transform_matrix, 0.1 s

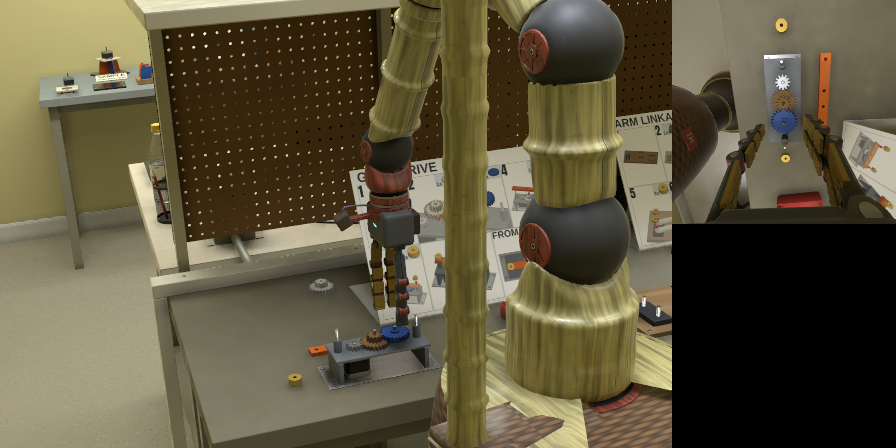R 458 25 113, -1 0 -100, 99 -14 -1, 63. Base. Camera -763 663 783, 86 -38 -35, -42 -91 -5
matrix: 0.138 0.990 -0.012 0.458 0.990 -0.138 -0.003 0.025 -0.005 -0.012 -1.000 0.113; gripper: 0.063
base: 0.000 0.000 0.000

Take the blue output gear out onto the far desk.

matrix: 0.055 0.998 -0.012 0.458 0.998 -0.055 -0.005 0.024 -0.006 -0.012 -1.000 0.099
